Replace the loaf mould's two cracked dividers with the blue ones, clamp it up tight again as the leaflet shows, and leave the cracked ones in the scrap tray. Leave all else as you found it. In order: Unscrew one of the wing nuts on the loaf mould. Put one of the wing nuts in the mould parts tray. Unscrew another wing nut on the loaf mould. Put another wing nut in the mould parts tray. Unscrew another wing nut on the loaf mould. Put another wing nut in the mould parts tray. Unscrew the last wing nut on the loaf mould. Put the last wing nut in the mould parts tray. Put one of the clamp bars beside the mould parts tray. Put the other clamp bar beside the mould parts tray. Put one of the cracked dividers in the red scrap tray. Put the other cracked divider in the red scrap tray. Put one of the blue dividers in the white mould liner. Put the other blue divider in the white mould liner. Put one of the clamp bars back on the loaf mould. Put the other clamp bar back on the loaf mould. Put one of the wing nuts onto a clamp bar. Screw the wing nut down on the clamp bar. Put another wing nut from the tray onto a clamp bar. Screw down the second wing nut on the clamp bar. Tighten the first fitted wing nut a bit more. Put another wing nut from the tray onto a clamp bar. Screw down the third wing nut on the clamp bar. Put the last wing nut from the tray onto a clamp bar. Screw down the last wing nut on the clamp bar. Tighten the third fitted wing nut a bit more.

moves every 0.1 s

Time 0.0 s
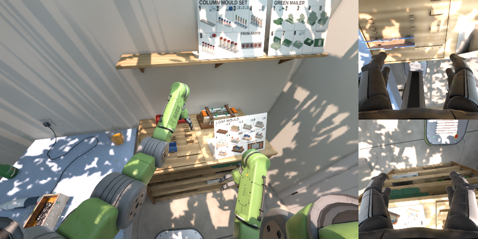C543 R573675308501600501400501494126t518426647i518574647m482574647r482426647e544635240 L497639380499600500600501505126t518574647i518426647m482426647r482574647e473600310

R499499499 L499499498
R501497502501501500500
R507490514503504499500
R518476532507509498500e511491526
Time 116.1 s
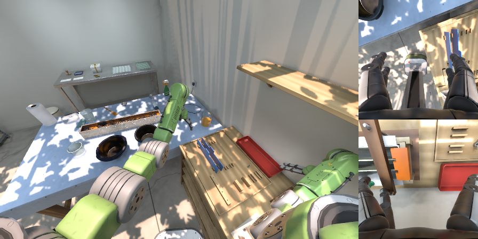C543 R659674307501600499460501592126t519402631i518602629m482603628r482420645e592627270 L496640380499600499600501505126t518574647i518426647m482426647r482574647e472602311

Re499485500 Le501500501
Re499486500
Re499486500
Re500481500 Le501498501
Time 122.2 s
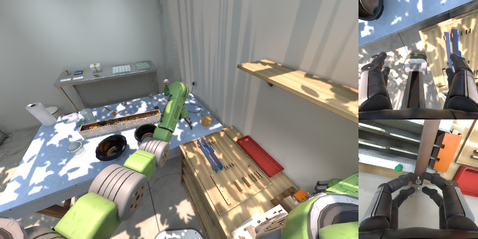C543 R674672292501600500439500579013t519486647i518515646m482515647r482485646e602611264 L496638380499600499600501505126t518574647i518426647m482426647r482574647e472601311

Rt500504500i500496500m500496500r500504500
Rt500506497i500492497m500492497r500508497
Rt500515493i500481491m500481491r500519491
Rt500500501i500499501m500499501r500501501
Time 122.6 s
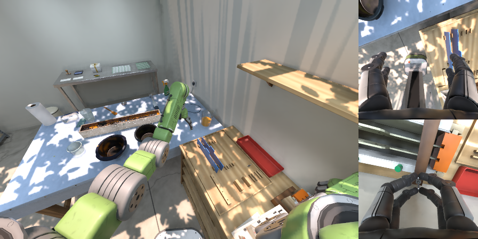C543 R674672292501600500439500579000t519493644i518508644m482508644r482493644e602611264 L496638380499600499600501505126t518574647i518426647m482426647r482574647e472601311

Rt500505498i500489496m500490496r500510496
Rt500513493i500478488m500479489r500521489
Rt500516491i500476486m500477486r500523486
R499499498t500510495i500483491m500484492r500516491
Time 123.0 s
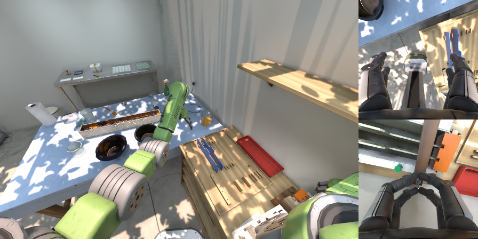C543 R674672292501600500439500579000t519494644i518507644m482507644r482493644e602611264 L496638380499600499600501505126t518574647i518426647m482426647r482574647e472601311

R499499498500489500500t500507497i500487494m500488494r500513494
R499499498500473500500i500488494m500489495r500512495
R499499498500458500500r500511495
R499499498500449500500t500506497i500489495m500490495e501489501
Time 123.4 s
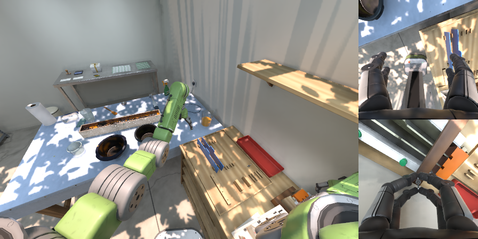C543 R675672292500600501411500545000t519493644i518507645m482507644r482493645e602609264 L496638380499600499600501505126t518574647i518426647m482426647r482574647e472601311

R499499498500444500500t500505497i500490495m500491496r500510495
R499499498500443500500t500504498i500491496m500492497r500509496
R498499498500442499500
R499499498500442499500t500506498i500489495m500490496r500511495e500498501
